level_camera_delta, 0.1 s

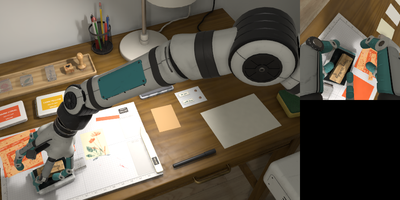R -295 764 423, -56 80 -23, -14 19 97, 79, tips 0 -48 147, 46 -15 146, 28 38 147, -28 38 147, -46 -15 146. Camera 1589, -1 76 65, 100 1 0

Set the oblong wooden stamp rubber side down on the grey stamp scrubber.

R497506499500500500497t500501500i498501500m499498500r501498500l502501500
